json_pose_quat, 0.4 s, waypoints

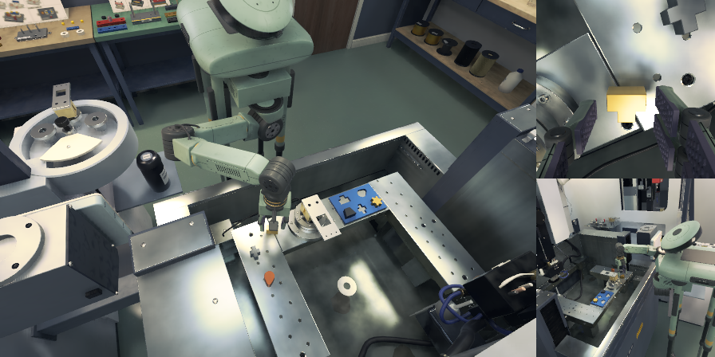R 623 -135 55, 0 0 -100, -45 -89 0, 51. Base. Camera 965 -320 814, -54 25 -80, 39 92 3
{"arm": {"position": [0.623, -0.135, 0.055], "rotation": [0.001, -0.972, 0.234, 0.000], "gripper": 0.051}, "base": [0.000, 0.000, 0.000]}

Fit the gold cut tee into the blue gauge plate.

{"arm": {"position": [0.623, -0.136, 0.032], "rotation": [0.001, -0.973, 0.230, 0.000]}}
